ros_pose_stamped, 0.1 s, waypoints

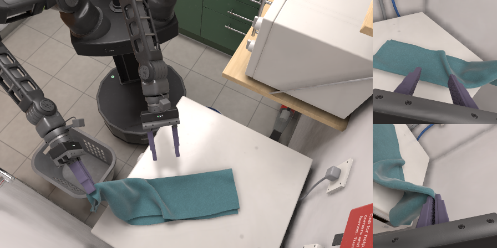R 781 -199 1018, 88 34 -33, 38 -12 92, 4. L 723 31 982, 76 -7 -65, -9 -100 0, 60. Camera 1028 4 1810, -42 13 -90, 27 96 1
right_pose: {position: {x: 0.7806, y: -0.1985, z: 1.0183}, orientation: {x: 0.542, y: 0.607, z: 0.516, w: 0.267}}
right_gripper: {position: 0.0044}
left_pose: {position: {x: 0.7233, y: 0.0314, z: 0.9818}, orientation: {x: 0.907, y: -0.040, z: 0.418, w: 0.020}}
left_gripper: {position: 0.0600}

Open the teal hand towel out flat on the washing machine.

right_pose: {position: {x: 0.7812, y: -0.1973, z: 1.0199}, orientation: {x: 0.540, y: 0.607, z: 0.516, w: 0.272}}
right_gripper: {position: 0.0000}
left_pose: {position: {x: 0.7239, y: 0.0334, z: 0.9818}, orientation: {x: 0.906, y: -0.035, z: 0.421, w: 0.022}}
